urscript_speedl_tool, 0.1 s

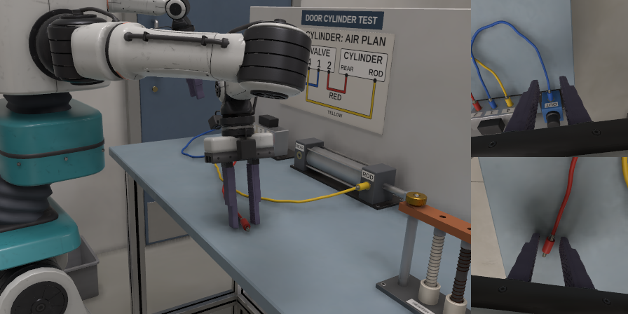R 27 390 820, 10 97 -22, 92 0 40, 34. L -113 246 1413, 20 97 11, -50 0 87, 35. Base. Camera 404, 1 30 95, 100 -3 0

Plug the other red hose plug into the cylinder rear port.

speedl(in_tool([0.000, 0.000, 0.000, 0.00, 0.00, 0.00]), a=5) # right
rq_move(253) # right
speedl(in_tool([0.000, 0.000, 0.000, 0.00, 0.00, 0.00]), a=5) # left
rq_move(186) # left
set_base([0.000, 0.000, 0.00])
